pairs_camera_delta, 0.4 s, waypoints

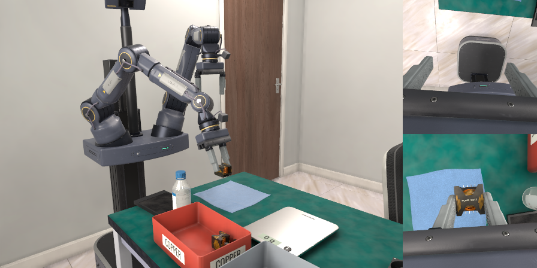R 68 107 957, 29 95 -14, -78 15 -61, 40. L 39 -170 1188, 3 98 20, -79 15 -59, 110. Camera 431, -3 -98 -20

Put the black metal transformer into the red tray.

R: position x=-73 y=+28 z=-134 rotation rx=-0.3 ry=-0.9 rz=-0.5 grip=-10 | L: position x=+0 y=+0 z=+0 rotation rx=+0.0 ry=+0.0 rz=-0.1
